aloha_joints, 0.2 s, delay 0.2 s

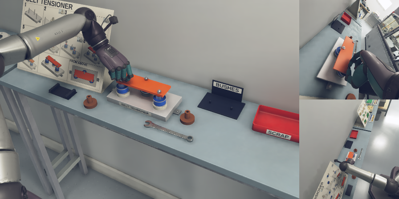R joints -48 61 -67 61 17 87 93, 617 77 961, 0 0 -100, -12 -99 0, 2, tips 17 34 106, 19 58 108, 6 45 63, -10 43 56, -22 42 51. Torso joints 606. Base. Camera -100 -523 1641, 64 43 -64, 52 -85 -6
[-0.836, 1.068, -1.176, 1.063, 0.297, 1.526, 1.623, 0.02, 0.017, 0.034, 0.106, 0.019, 0.058, 0.108, 0.006, 0.045, 0.063, -0.010, 0.043, 0.056, -0.022, 0.042, 0.051, 0.606, 0.000, 0.000, 0.000]

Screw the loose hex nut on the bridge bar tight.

[-0.851, 1.050, -1.171, 1.092, 0.287, 1.485, 1.579, 0.00, 0.017, 0.035, 0.106, 0.019, 0.057, 0.108, 0.006, 0.044, 0.062, -0.010, 0.043, 0.056, -0.022, 0.042, 0.051, 0.606, 0.000, 0.000, 0.000]
